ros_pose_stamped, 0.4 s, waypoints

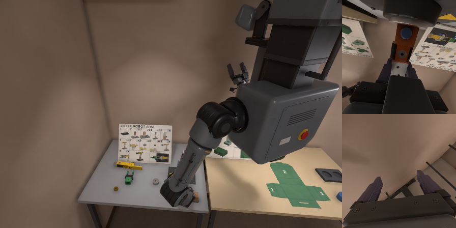R 502 -247 735, 68 0 73, 0 100 0, 94. L 396 168 127, 88 -47 1, 47 88 0, 38. Base. Camera -361 591 1017, 79 -35 -50, -40 -92 1
right_pose: {position: {x: 0.5022, y: -0.2472, z: 0.7352}, orientation: {x: 0.002, y: 0.366, z: 0.000, w: 0.930}}
right_gripper: {position: 0.0940}
left_pose: {position: {x: 0.3956, y: 0.1679, z: 0.1274}, orientation: {x: 0.172, y: 0.683, z: -0.172, w: 0.688}}
left_gripper: {position: 0.0376}
base: {forward: 0.0000, left: 0.0000, turn_left: 0.000}

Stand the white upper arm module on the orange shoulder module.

right_pose: {position: {x: 0.5024, y: -0.2472, z: 0.7352}, orientation: {x: 0.002, y: 0.366, z: 0.000, w: 0.931}}
left_pose: {position: {x: 0.3962, y: 0.1685, z: 0.1262}, orientation: {x: 0.172, y: 0.684, z: -0.171, w: 0.688}}
left_gripper: {position: 0.0516}
